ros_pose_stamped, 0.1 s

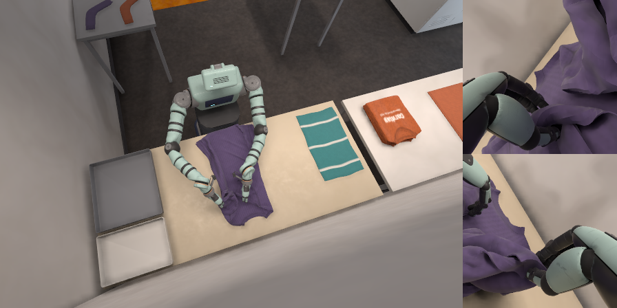R 762 -177 108, 16 7 -98, 89 42 18, 0, tips 15 37 102, 18 50 105, 5 49 105. L 766 -21 30, 26 -7 -96, -93 26 -27, 22, tips 12 -22 104, 18 -56 105, 4 -56 105. Base. Camera 937 -197 1430, -32 12 -94, 29 96 3
right_pose: {position: {x: 0.7622, y: -0.1775, z: 0.1076}, orientation: {x: 0.533, y: 0.842, z: 0.075, w: 0.047}}
right_gripper: {position: 0.0000}
right_thumb: {thumb_x: 0.0151, thumb_y: 0.0372, thumb_z: 0.1018}
right_index: {index_x: 0.0175, index_y: 0.0500, index_z: 0.1054}
right_middle: {middle_x: 0.0046, middle_y: 0.0491, middle_z: 0.1048}
left_pose: {position: {x: 0.7657, y: -0.0211, z: 0.0305}, orientation: {x: -0.599, y: 0.789, z: -0.108, w: 0.082}}
left_gripper: {position: 0.0220}
left_thumb: {thumb_x: 0.0123, thumb_y: -0.0218, thumb_z: 0.1045}
left_index: {index_x: 0.0181, index_y: -0.0563, index_z: 0.1051}
left_middle: {middle_x: 0.0037, middle_y: -0.0564, middle_z: 0.1054}
base: {forward: 0.0000, left: 0.0000, turn_left: 0.000}

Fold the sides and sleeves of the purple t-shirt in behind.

right_pose: {position: {x: 0.7624, y: -0.1775, z: 0.1075}, orientation: {x: 0.533, y: 0.842, z: 0.074, w: 0.047}}
right_thumb: {thumb_x: 0.0177, thumb_y: 0.0632, thumb_z: 0.0859}
right_index: {index_x: 0.0163, index_y: 0.0269, index_z: 0.0940}
right_middle: {middle_x: 0.0040, middle_y: 0.0389, middle_z: 0.0995}
left_pose: {position: {x: 0.7702, y: -0.0219, z: 0.0305}, orientation: {x: -0.598, y: 0.789, z: -0.112, w: 0.086}}
left_gripper: {position: 0.0320}
left_thumb: {thumb_x: 0.0123, thumb_y: -0.0158, thumb_z: 0.1045}
left_index: {index_x: 0.0181, index_y: -0.0633, index_z: 0.1051}
left_middle: {middle_x: 0.0037, middle_y: -0.0634, middle_z: 0.1054}
base: {forward: 0.0002, left: 0.0000, turn_left: 0.000}
